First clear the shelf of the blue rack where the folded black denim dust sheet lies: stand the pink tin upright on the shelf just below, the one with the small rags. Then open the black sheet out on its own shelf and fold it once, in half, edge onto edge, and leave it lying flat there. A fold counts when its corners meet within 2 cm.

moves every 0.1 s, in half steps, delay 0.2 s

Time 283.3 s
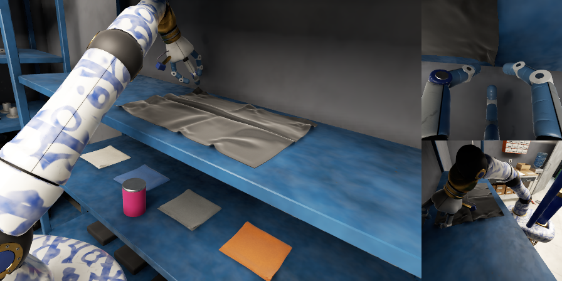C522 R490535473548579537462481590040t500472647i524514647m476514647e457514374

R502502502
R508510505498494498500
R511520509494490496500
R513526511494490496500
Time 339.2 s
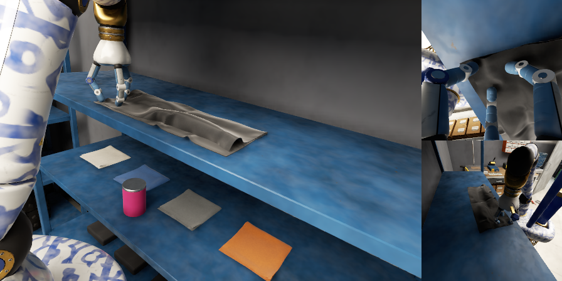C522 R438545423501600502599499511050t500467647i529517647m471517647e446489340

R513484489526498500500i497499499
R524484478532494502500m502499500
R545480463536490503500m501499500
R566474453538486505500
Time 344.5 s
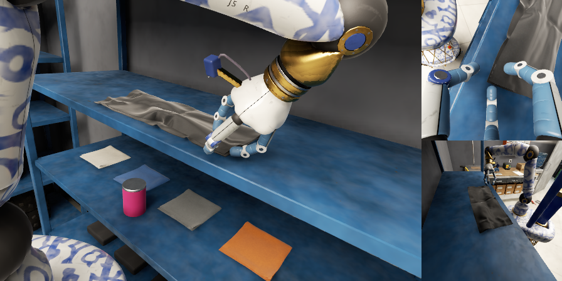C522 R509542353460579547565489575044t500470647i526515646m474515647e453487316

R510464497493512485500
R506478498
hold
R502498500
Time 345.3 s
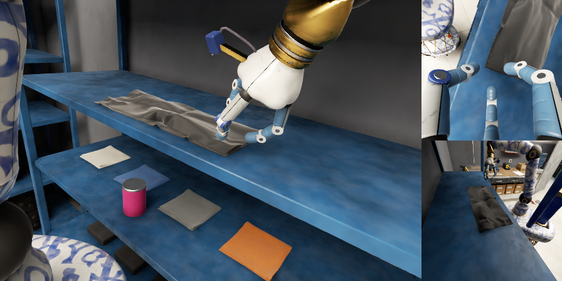C522 R512534352472585545570485570044t500470647i526515646m474515647e449486316

R447496568496496498500
R435496583496494498500t500494500
R433496589498492498500
R433498591502494496500
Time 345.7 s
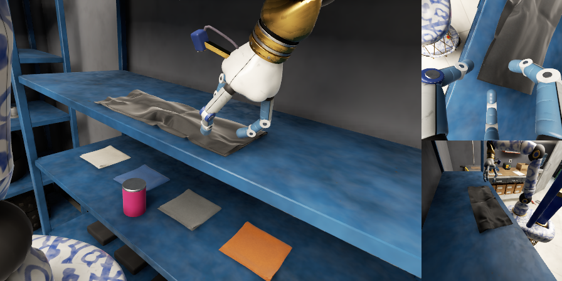C522 R503534362473586543568486572067t500458647i535520646m465521647e441484316

R431502589503498486500
R431506585502502474500
R438510575499506462500
R449512566495510456500
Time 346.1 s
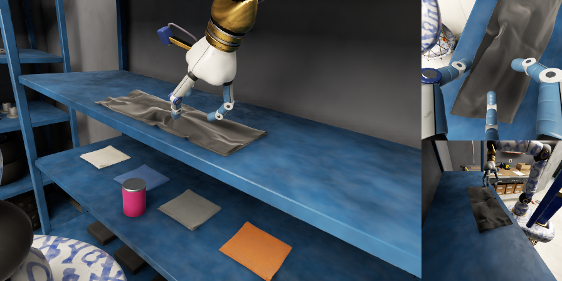C522 R489535381478588542565481574069t500457647i537521646m463521647e431484315

R460512553491510459500
R469512542485508467500
R484510527480506478500
R495510516479502490500
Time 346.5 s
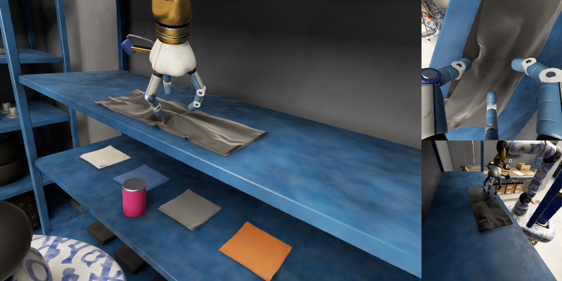C522 R479538394506593537561467572070t500457646i537521646m463521647e420484312

R499510508480502500500
R502510506480500504500
R501512508479500506500
R505516512479500506500
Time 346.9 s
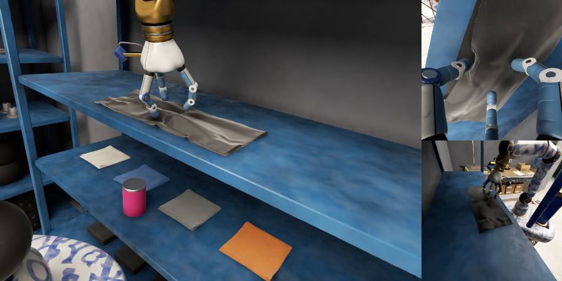C522 R478540397512597523561474575070t500457646i537521646m463521647e426484317

R509514517483500507500
R513512517485500509500
R515510517487500511500
R515510517487500511500
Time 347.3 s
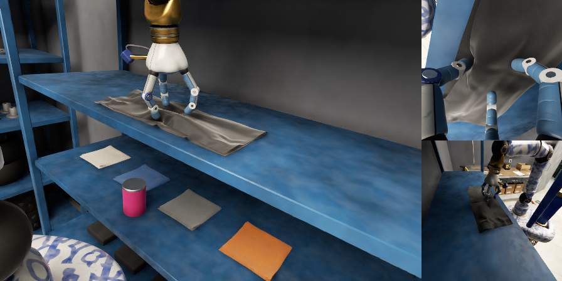C522 R479543399508599509562488578070t500457646i537521646m463521647e438484323

R511514513491500507500
R507518509494500506500
hold
R502504502
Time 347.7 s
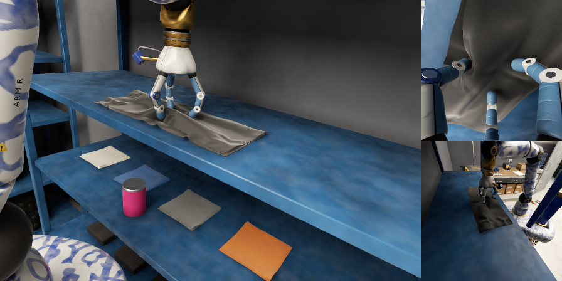C522 R482546402501600501563498578070t500457646i537521646m463521647e447487329

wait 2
Rm499501500
hold
Rm499502500
hold
Ri501501501
hold
Rt500487500m500500501
Rt500479500
hold
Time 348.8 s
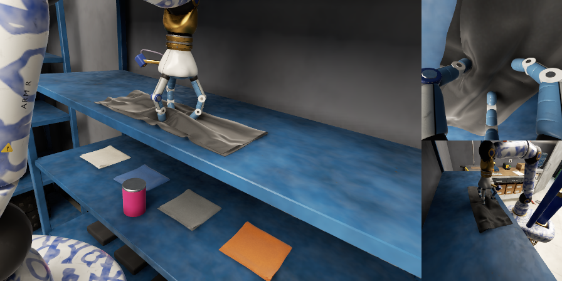C522 R482546402500600500563500578070t500457646i537521647m463521646e448487329

Rt500486500
Rt500490500
Rt500492500
hold
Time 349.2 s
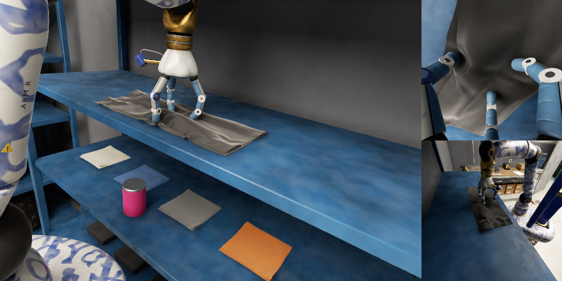C522 R482546402500600500563499578085t500434647i537521647m463521647e448487329

hold
hold
hold
R500496498504500496500t500515500
R500488498509500493500t500521500
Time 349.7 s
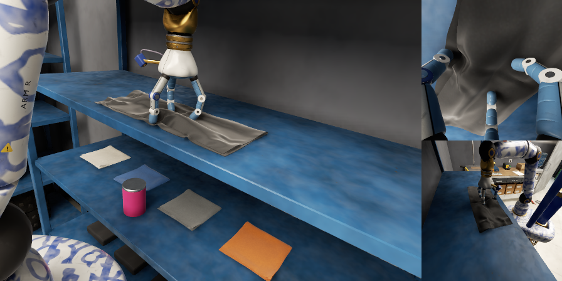C522 R482546402501600500563499578089t500428647i537521647m463521647e448487329

R500482496511500491500t500520500
R500482496511500491500t500514499i500500499
R500484494511500491500t500506500i499499500m501500500
R500484496513500491500t500511499i481489495m519489495
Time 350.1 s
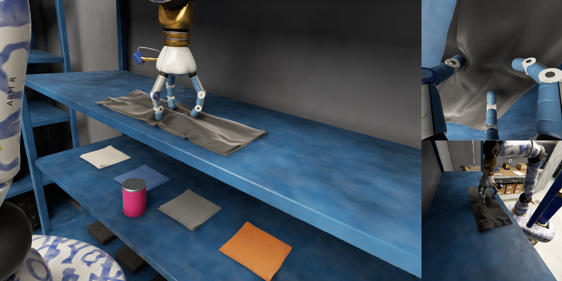C522 R482544402506600507562490578075t500450647i538522647m463521647e442485326

R500488498513500493500t500502500i500499500m500500499
R500492498511500493500t500503500i503502500
R500494496511500491500
R500492496511500491500m495503501
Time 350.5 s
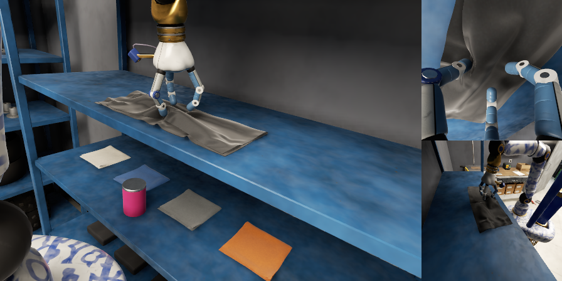C522 R482541402512598516561480577063t500457646i533519646m468519646e436484322

R500492496511500491500
R502494496511500493500
R507496492506500494500
R513498487
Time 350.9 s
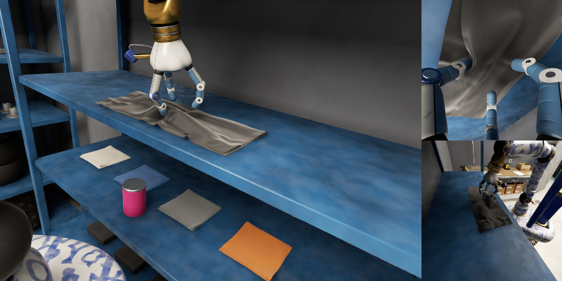C522 R483540401518596523560471575070t500457647i537521646m463521647e429484318

R517500485498500502500
R515502487496500504500
R511504493492500505500
R506506496489500507500
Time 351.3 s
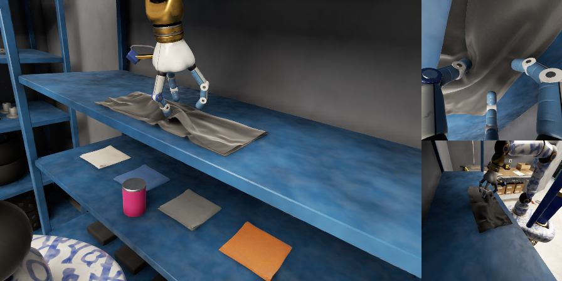C522 R485540399518596523560471575070t500457647i537521646m463521647e428484318

R504508500489500509500
R502506500489500509500
R502506500487500509500
R502508500487500509500
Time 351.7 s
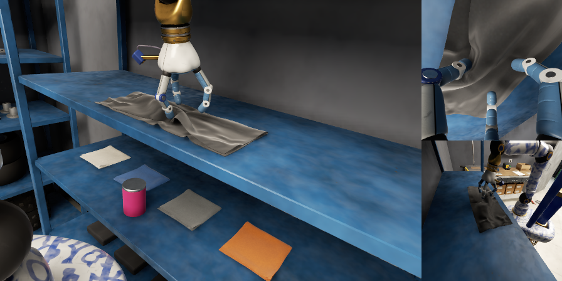C522 R487541398512598515561480577070t500457647i537521646m463521647e435484321

R502508502489500509500
R502508502489500509500
R502510500489500509500
R502514500489500507500
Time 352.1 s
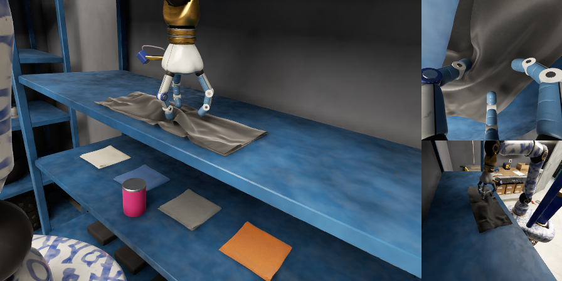C522 R487543398506600507562491578070t500457647i537521646m463521647e442485324

R500518500491500507500
R500520500494500506500
hold
R500504500
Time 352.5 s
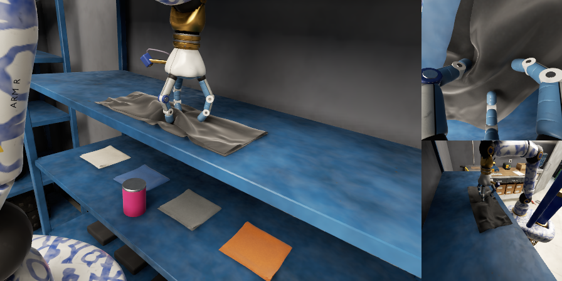C522 R487546398501600501563499578070t500457647i537521646m463521647e446486327

hold
hold
Rt500481500
hold
hold
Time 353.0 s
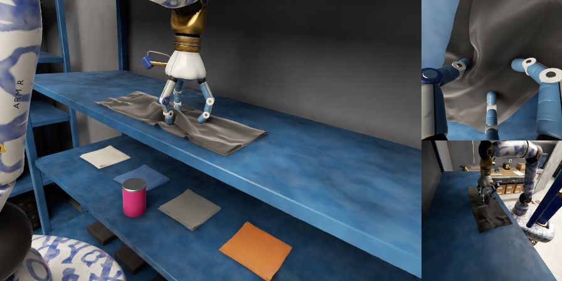C522 R487546398501600500563499578072t500454647i537522646m463522646e447486327

hold
hold
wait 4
R500494504496500506500
R499484508491500509500
